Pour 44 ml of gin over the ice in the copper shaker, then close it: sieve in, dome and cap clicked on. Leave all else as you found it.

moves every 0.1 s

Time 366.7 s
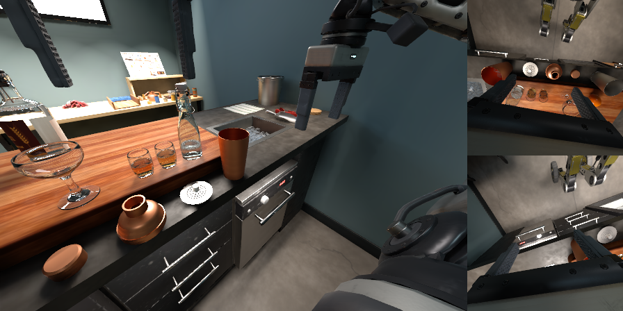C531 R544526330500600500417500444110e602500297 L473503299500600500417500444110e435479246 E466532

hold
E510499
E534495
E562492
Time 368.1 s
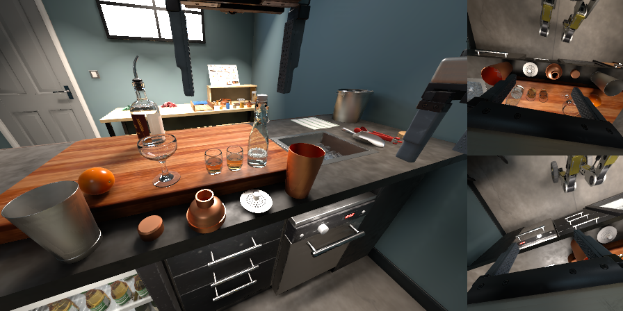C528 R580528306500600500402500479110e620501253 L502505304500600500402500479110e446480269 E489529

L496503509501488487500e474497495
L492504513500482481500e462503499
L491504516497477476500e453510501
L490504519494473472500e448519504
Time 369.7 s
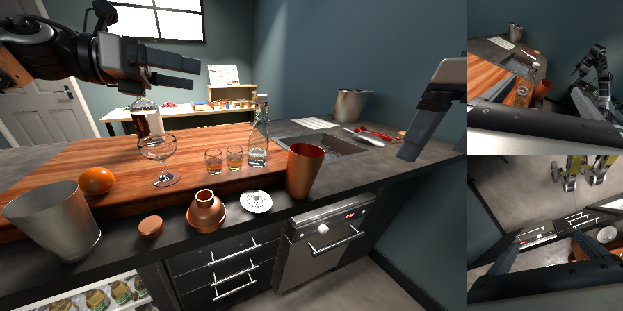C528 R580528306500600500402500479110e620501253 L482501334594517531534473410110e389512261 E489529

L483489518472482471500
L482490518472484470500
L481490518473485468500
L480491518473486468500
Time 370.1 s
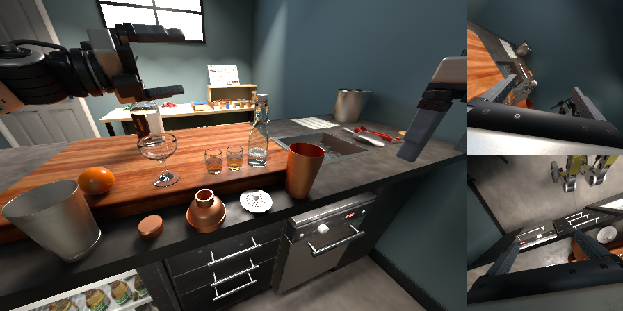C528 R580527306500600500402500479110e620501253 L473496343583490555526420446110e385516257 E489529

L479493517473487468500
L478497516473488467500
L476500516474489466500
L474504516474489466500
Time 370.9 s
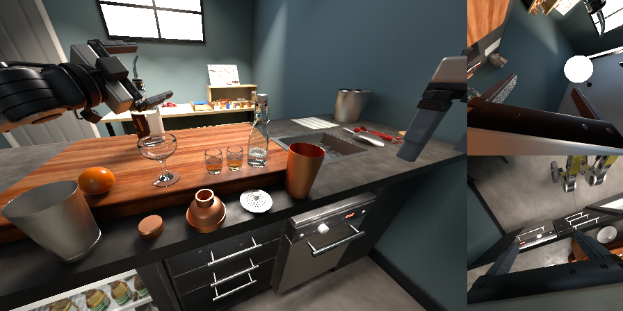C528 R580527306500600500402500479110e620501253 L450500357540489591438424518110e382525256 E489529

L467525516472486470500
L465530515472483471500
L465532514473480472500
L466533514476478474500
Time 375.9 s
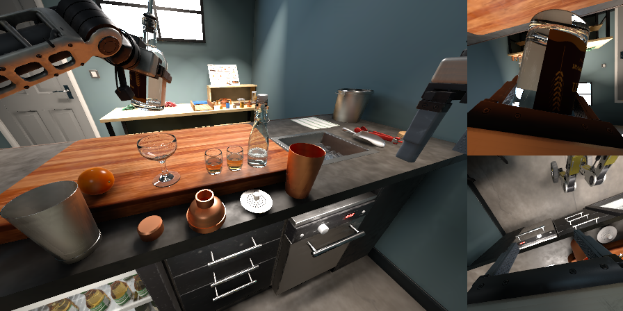C528 R580528306500600500402500479110e620501253 L441501380492531595405468502091e404511276 E489529

L528497478503504517500e500493497
L528498479503504517500e502493498
L528501480503505517500e502493498
L527501480503505517500e503493499
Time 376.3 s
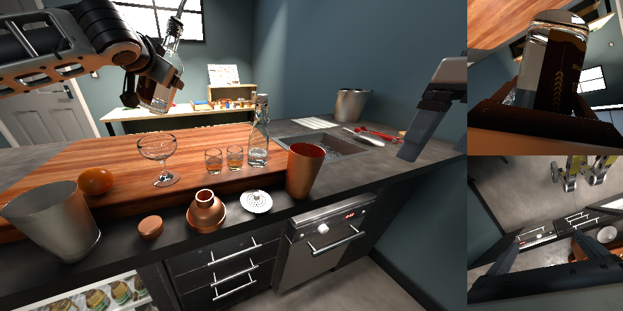C528 R580528306500600500402500479110e620501253 L453502372492525597417445507091e404509274 E489529

L527503481503505517500e505493500
L528504481503505517500e507492501
L528506481503504517500e508493502
L529508482503504517500e510493504
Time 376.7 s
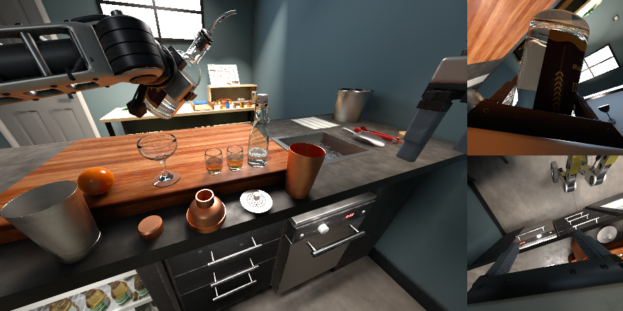C528 R580527306500600500402500479110e620501253 L465505363493520598434425510091e407506275 E489529

L530511483503505517500e512494505
L531514483503505516500e514494505
L531519483502505516500
L531521485503504516500
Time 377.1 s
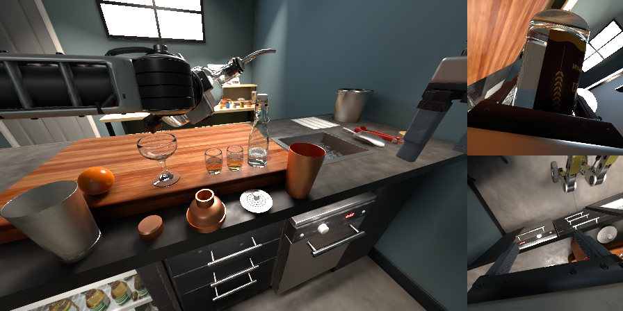C528 R580527306500600500402500479110e620501253 L479513356496516599455412512091e413504278 E489529

L525519489503503512500
L517516494502502508500
L508507497501501505500
hold
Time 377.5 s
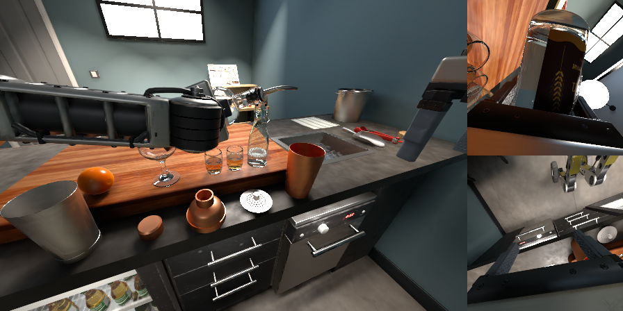C528 R580527306500600500402500479110e620501253 L487521354498513599467406512091e419505281 E489529

hold
hold
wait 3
L500496498
hold
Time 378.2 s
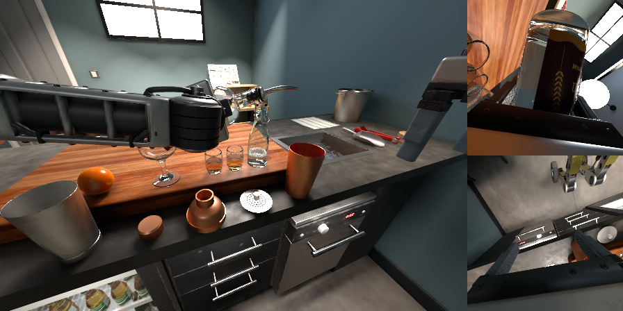C528 R580527306500600500402500479110e620501253 L487520353498513599467406512091e419505281 E489529

hold
hold
L500495500505500511500
L501493500509500523500e509486497
L502490499511500530500e513481495
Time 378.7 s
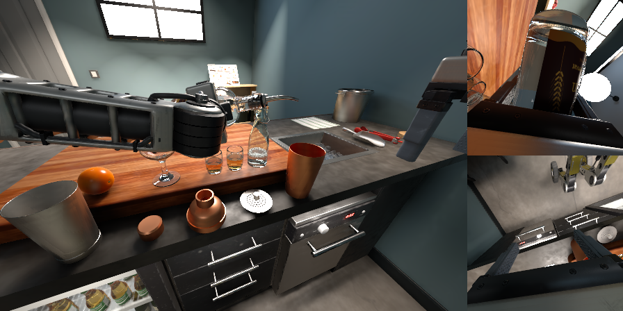C528 R580527306500600500402500479110e620501253 L487519354496507600483402506091e421502281 E489529

L505484497512500534500e515478493
L515463494514500537500e521469488
L527443490515500538500e527461481
L537441485514500537500e533462478
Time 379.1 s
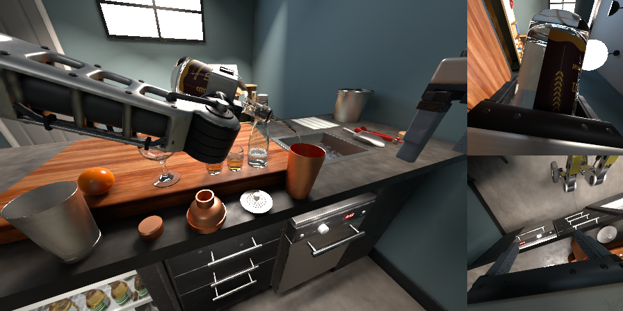C528 R580528306500600500402500479110e620501253 L494506352499486599537408487091e430490276 E489529

L542455483513500533500e536470480
L541471486511500526500e534481486
L534484489508500519500e529489491
L519492494504500510500
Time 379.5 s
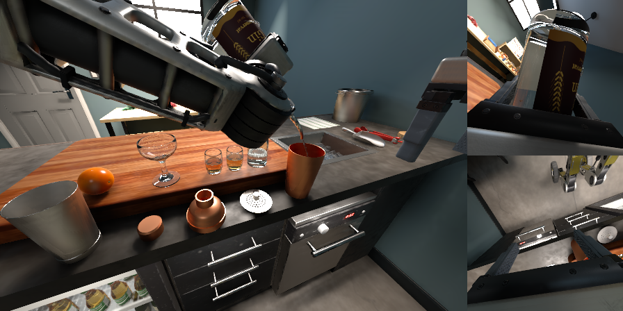C528 R580528306500600500402500479110e620501253 L511493346508472596570433475091e445480270 E489529

hold
L498496500
hold
L500497499501500501500
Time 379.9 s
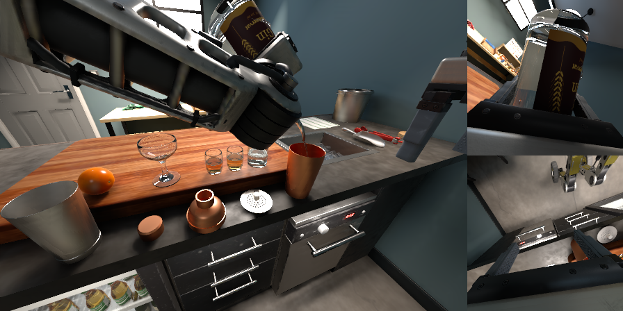C528 R580528306500600500402500479110e620501253 L513493345508472596572435475091e446480269 E489529

hold
hold
hold
hold
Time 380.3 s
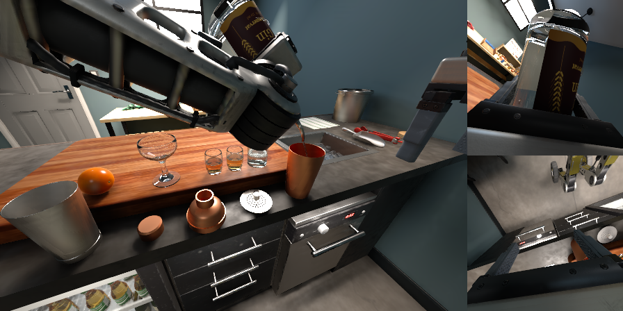C528 R580528306500600500402500479110e620501253 L513493345508472596572436475091e446480269 E489529

hold
hold
hold
hold
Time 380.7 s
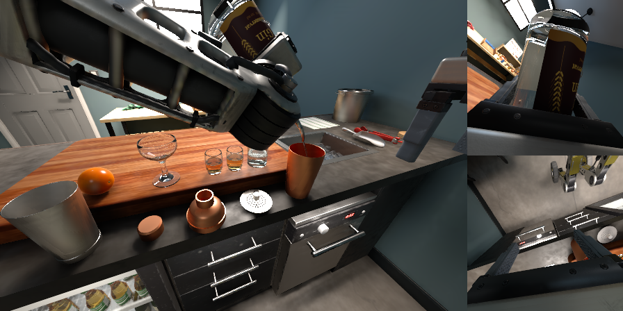C528 R580528306500600500402500479110e620501253 L513493345508472596572436475091e446480269 E489529

hold
hold
hold
hold
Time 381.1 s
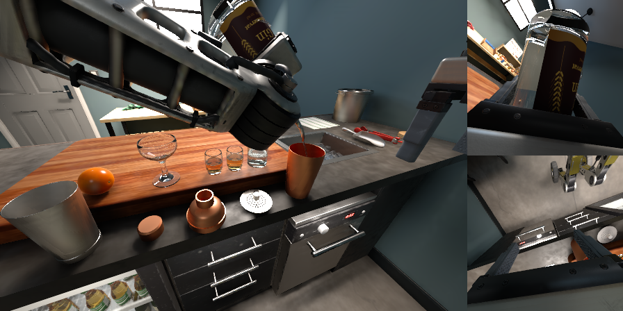C528 R580528306500600500402500479110e620501253 L513493345508472596572436475091e446480269 E489529

hold
hold
hold
hold
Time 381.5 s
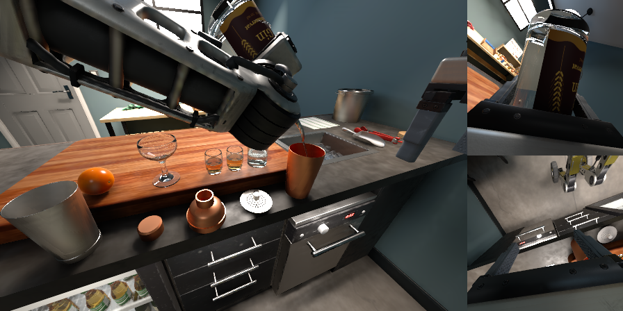C528 R580528306500600500402500479110e620501253 L513493345508472596572436475091e446480269 E489529

hold
hold
L498497500500500500500
L488499503498500495500
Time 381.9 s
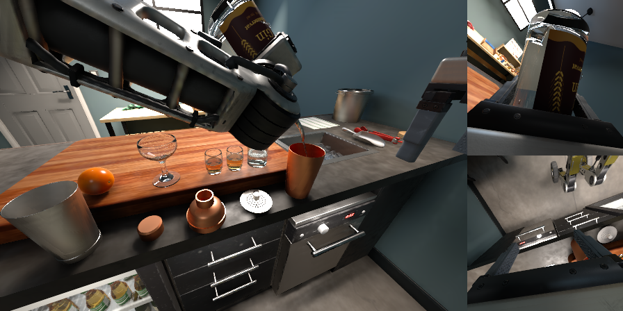C528 R580528306500600500402500479110e620501253 L512493345508472596572435475091e445480269 E489529

L476503507496500488500
L465513511494500480500
L460524513491500474500e467519513
L460541513489500468500e467528517
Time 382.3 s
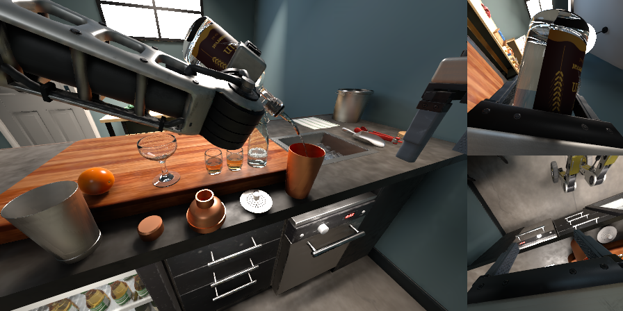C528 R580528306500600500402500479110e620501253 L498500350501481598550415483091e434486273 E489529

L466551512488500465500e470535519
L479543508487500465500e476534516
L490524503488500465500e482526510
L497509499489500467500e487519506
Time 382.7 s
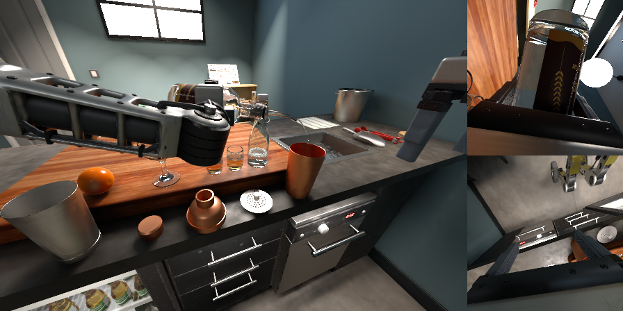C528 R580528306500600500402500479110e620501253 L488518354496502600496400502091e422500280 E489529

L499503498490500472500e488514503
L500499498495501484500
hold
L501497498501500501500
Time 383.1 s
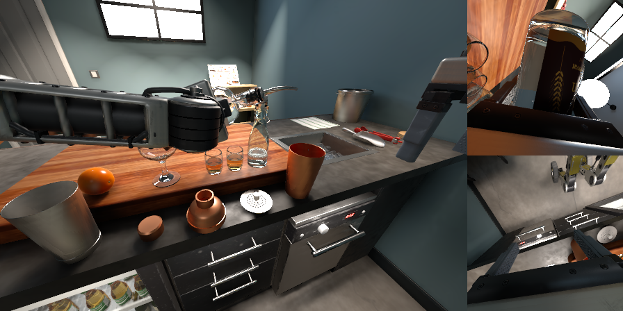C528 R580528306500600500402500479110e620501253 L487520353498513599468406511091e419505281 E489529

hold
hold
hold
hold
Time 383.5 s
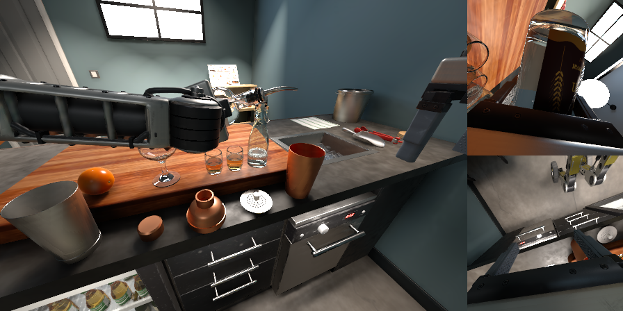C528 R580528306500600500402500479110e620501253 L487520353498513599468406511091e419505281 E489529

L494488501500500498500
L485478504500498494500
L474471509500496489500
L468471513499496486500e481498489
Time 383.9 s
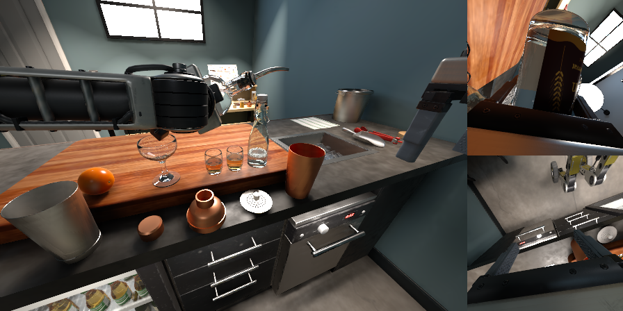C528 R580528306500600500402500479110e620501253 L481513356496514599458410512091e414504279 E489529

L466473516498495484500e481500489
L467476516498495484500e485503492
L469482516499495484500e487505494
L468485516499494483500e489505495
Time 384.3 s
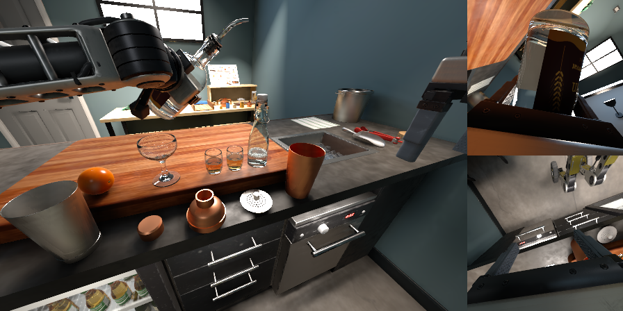C528 R580527306500600500402500479110e620501253 L466504363494520598435425511091e407506275 E489529

L469488516498495483500e491506497
L470489517498495483500e492507498
L470493517499495483500e494507499
L470495517499495484500e494508499
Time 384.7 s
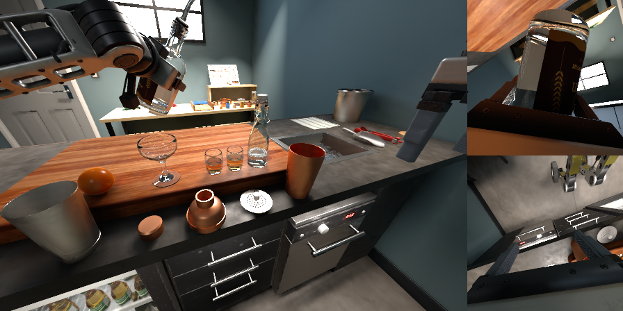C528 R580528306500600500402500479110e620501253 L452501371492525596416446507091e404509274 E489529

L470498518498495484500e496508501
L470501519498495483500e498507502
L470506520498494483500e499509502
L470509520498494483500e500511504
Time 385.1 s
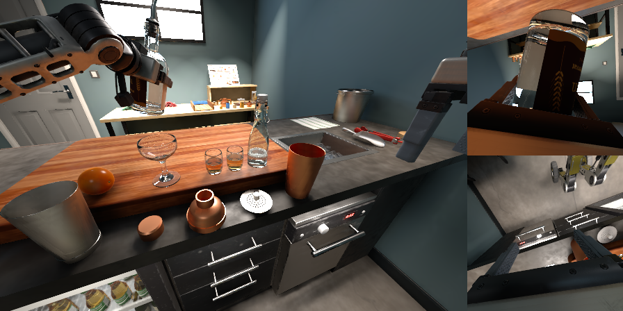C528 R580528306500600500402500479110e620501253 L438504381492531595405470501091e402513275 E489529

L472515521498495483500e500512504
L473522521499496484500e499514504
L475531521499496487500e500518505
L479538519499497490500e501520507
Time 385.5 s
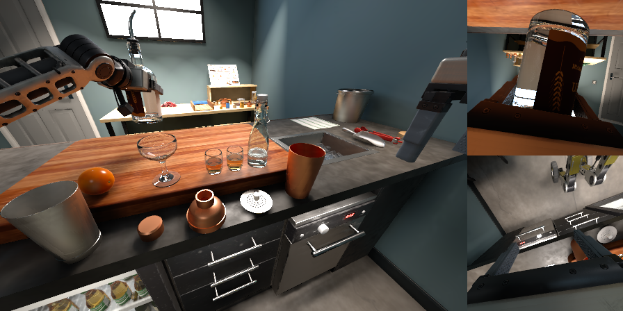C528 R580528306500600500402500479110e620501253 L425515391493536593400494495091e402520277 E489529

L486541516499499495500e501521505
L493539511500500498500e500518504
L499530504
L502519499
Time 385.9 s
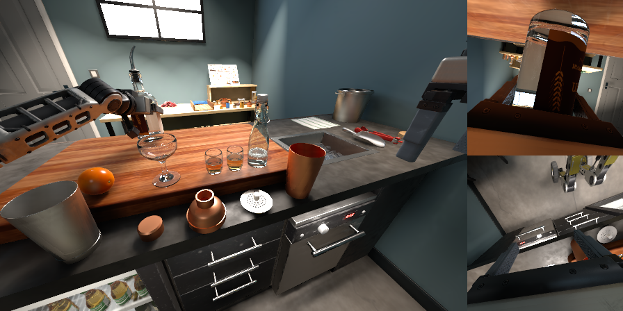C528 R580528306500600500402500479110e621501253 L420533397493537593400500493091e402529278 E489529

L503510498
L502507498
L502502498
hold
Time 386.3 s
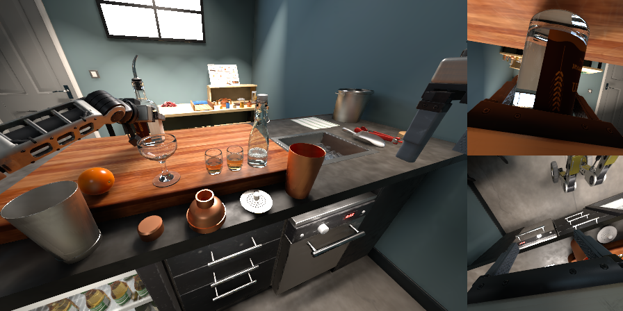C528 R580528306500600500402500479110e620501253 L420538396494537593400500493091e401532278 E489529

L502498499
hold
R500500498500499501500 L502500499500500499519
R500501494501494505500
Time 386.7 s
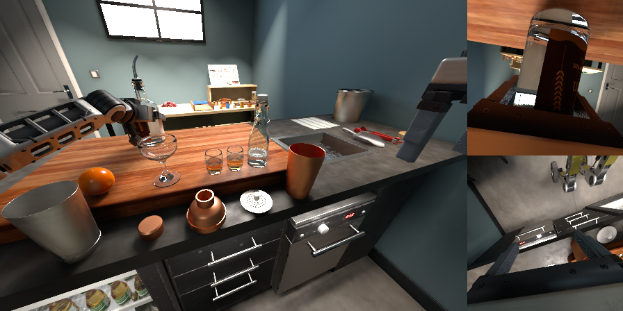C528 R580528305500600500402500479110e621501253 L421537397494536593400500494110e402531278 E489529

R500502490502489510500 L500504498
R500503488501487513500 L499502495
R499502487501486514500e511535501 L499497490
R498502487502486514500e508528495 L500494486
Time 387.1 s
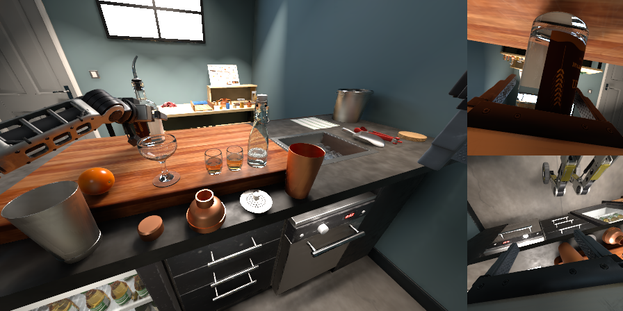C528 R579529301481598501410483461110e626516253 L421536394494537593400500493110e399531277 E489529

R496502487502487513500e506523493 L501490479
R494502488501488512500e504516492 L501488474
R491502488501487512500e503507485 L501486471
R489503488501487513500e502504483 L501485470
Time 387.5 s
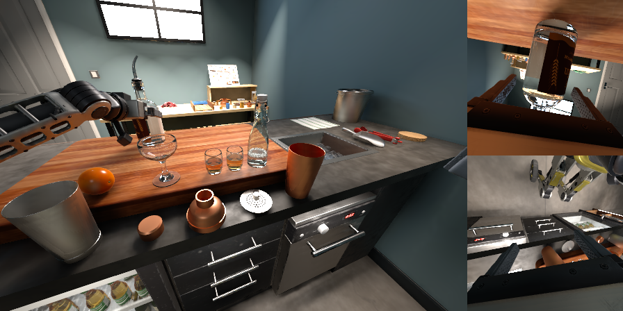C528 R577530295462593497424468443110e628523249 L421531384494537593400500493110e393530271 E489529

R487503489500488513500e502511494 L501486473
R486503491500490511500e502518505 L501490481
R484503493500492509494e502518508 L501493487
R479504494500492508500e501515511 L501496492
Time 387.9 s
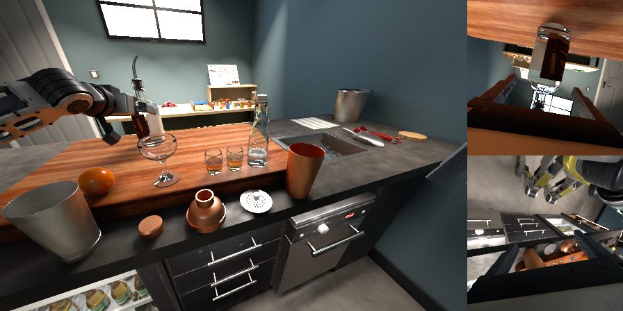C528 R570531291448585491441456433110e629530249 L422526374494537593400500493110e388528265 E489529

R474505495499492509500e499512511 Le498500499
R464507497499493509485e500507514
R452509500499494509500
R443512505499497507486
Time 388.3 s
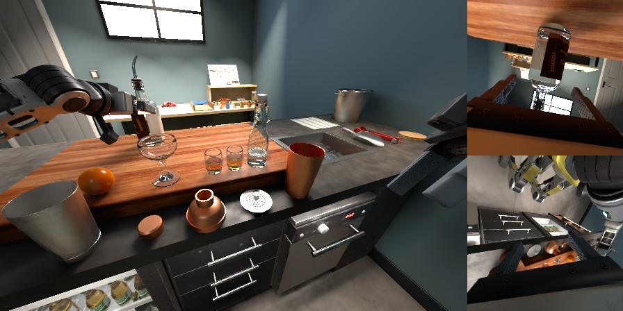C528 R554534290439577483455448427089e628533255 L422526374494537593400500493110e388528265 E489529

R441515512500501503500 L500500500
R443517519503507498485
R445520527506513495500e480492549
R451522535510518491485e475487549
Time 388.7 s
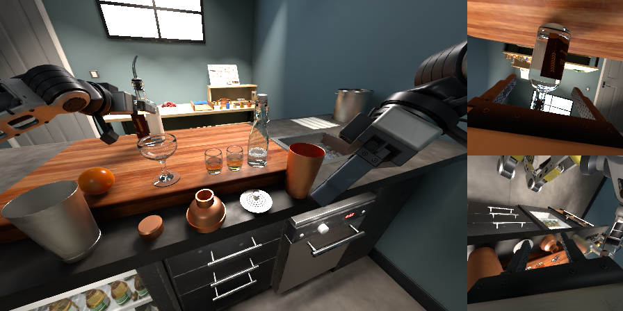C528 R529542297439579491448452430060e622530275 L422526373494537593400500493110e388528265 E489529

R461524542515524487500
R471524546519528485500
R480522547521529484500
R488517541521526487500
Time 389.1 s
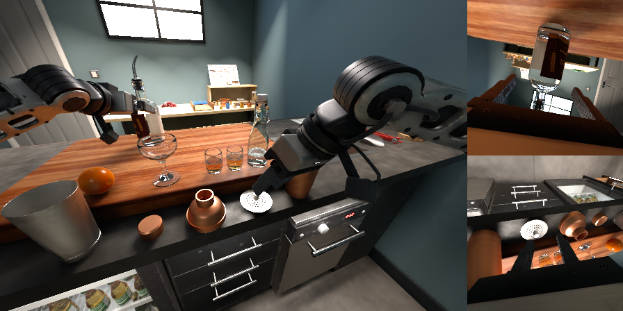C528 R516552316463587532417484447045e606523295 L422526373494537593400500493110e388528265 E489529

R494511531517520491500
R498506519511513495503
R500502509505506498500
R500500503502502499496
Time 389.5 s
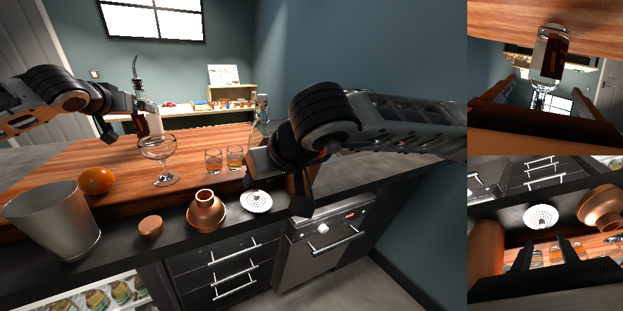C528 R514556324479583552407500464048e597520302 L422526373494537593400500493110e388528265 E489529

hold
hold
hold
hold
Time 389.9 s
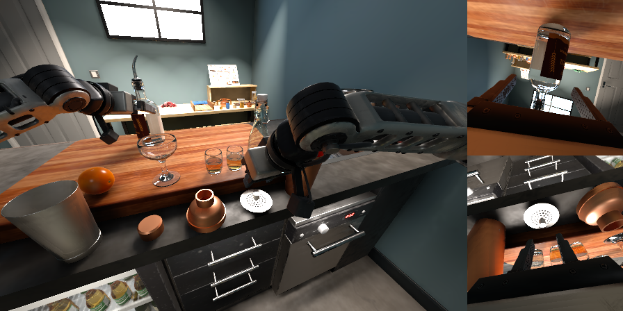C528 R514556325480582553407500464044e596520302 L422526373494537593400500493110e388528265 E489529

hold
hold
L500501500
hold
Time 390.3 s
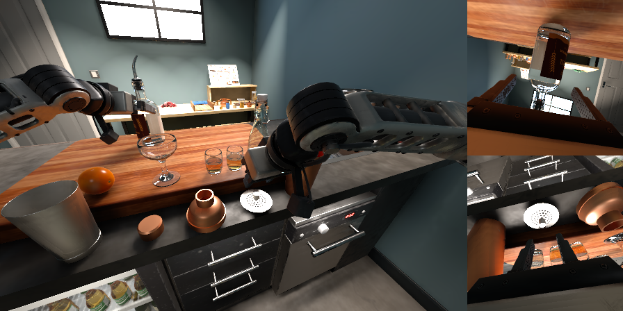C528 R514556325480582553407500464044e596520302 L422526373494537593400500493110e388528265 E489529

L500501501
hold
L500500500
R500501500
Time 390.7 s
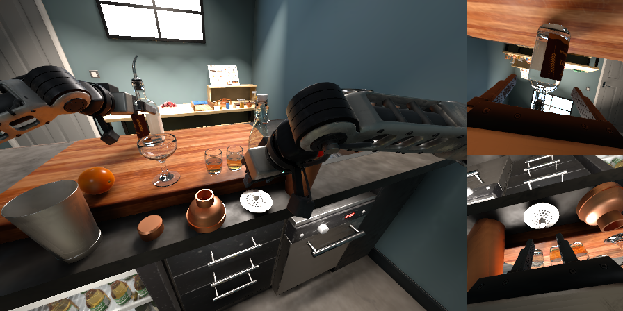C528 R514556325480582553407500464044e596520302 L422526374494537593400500493110e388528265 E489529

R500506500
R500513500
R500518500
R500521500
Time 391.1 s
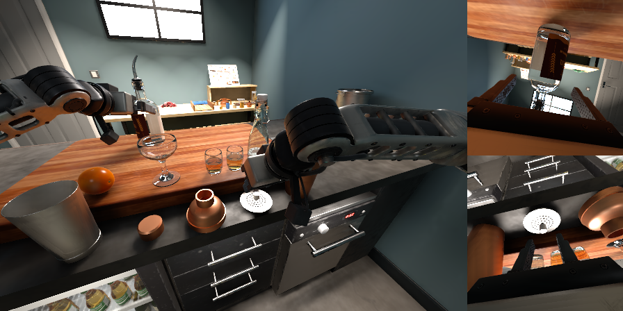C528 R514561325480582553407500464044e596523303 L422526374494537593400500493110e388528265 E489529

R500519500
R501515500
R501508499
R500503499
